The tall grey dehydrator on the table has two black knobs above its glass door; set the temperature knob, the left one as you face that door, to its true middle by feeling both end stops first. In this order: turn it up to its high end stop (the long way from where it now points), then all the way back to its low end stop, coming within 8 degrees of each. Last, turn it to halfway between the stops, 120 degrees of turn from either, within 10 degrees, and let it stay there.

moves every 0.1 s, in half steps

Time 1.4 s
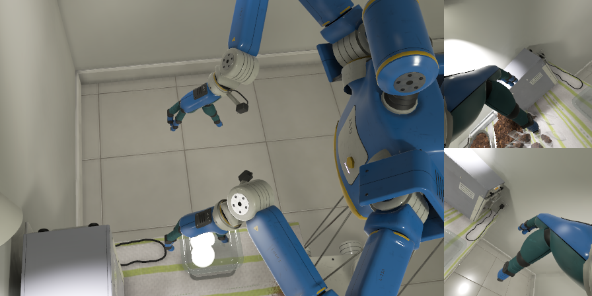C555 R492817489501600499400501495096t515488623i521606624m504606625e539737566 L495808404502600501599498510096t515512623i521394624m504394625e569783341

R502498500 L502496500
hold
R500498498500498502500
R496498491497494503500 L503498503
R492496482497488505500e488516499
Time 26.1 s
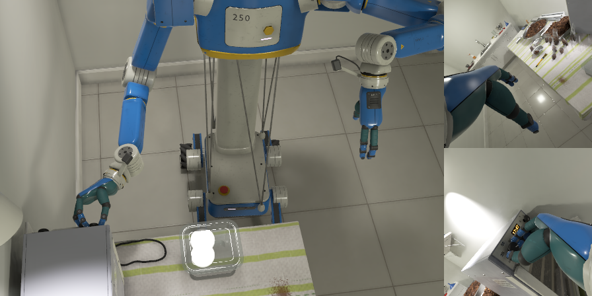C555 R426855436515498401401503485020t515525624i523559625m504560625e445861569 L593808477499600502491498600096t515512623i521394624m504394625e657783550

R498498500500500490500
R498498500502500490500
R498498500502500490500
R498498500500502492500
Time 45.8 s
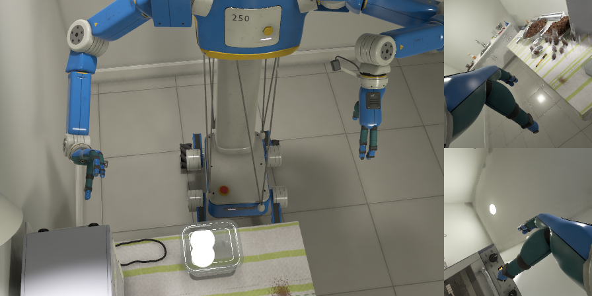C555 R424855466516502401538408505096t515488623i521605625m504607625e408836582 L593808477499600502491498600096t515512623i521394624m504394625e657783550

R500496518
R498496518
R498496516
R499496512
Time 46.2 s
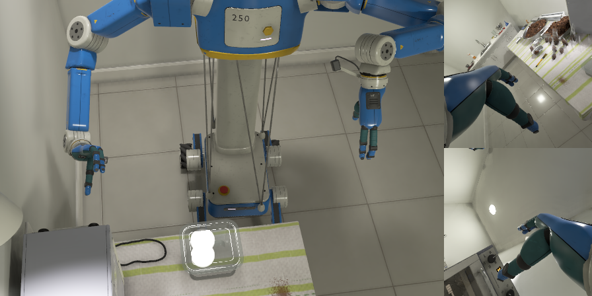C555 R423855469516502401538408505096t515488623i521605625m504607625e408835585 L593808477499600502491498600096t515512623i521394624m504394625e657783550

R500498510
R500498508
R500498508
hold
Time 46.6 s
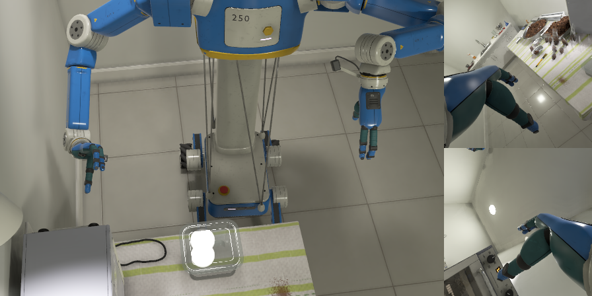C555 R423855471516502401538408505096t515488623i521605625m504607625e408834586 L593808477499600502491498600096t515512623i521394624m504394625e657783550

hold
hold
hold
hold
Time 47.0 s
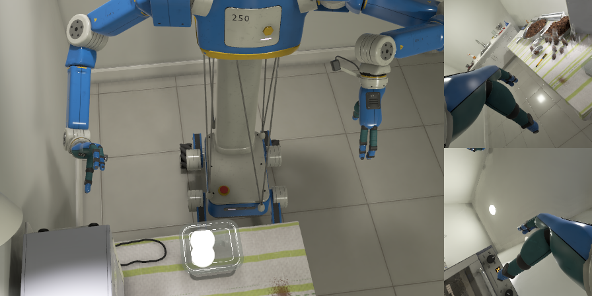C555 R423855471516502401538408505096t515488623i521605625m504607625e408834586 L593808477499600502491498600096t515512623i521394624m504394625e657783550

hold
hold
hold
hold
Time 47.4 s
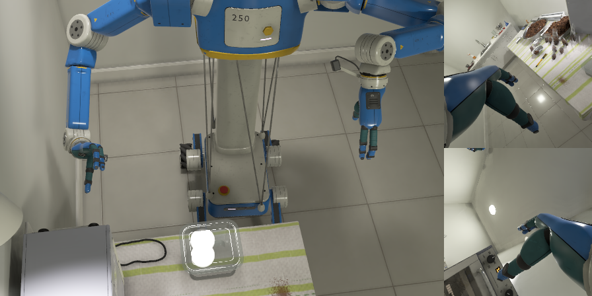C555 R423855471516502401538408505096t515488623i521605625m504607625e408834586 L593808477499600502491498600096t515512623i521394624m504394625e657783550

hold
hold
hold
hold
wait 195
done
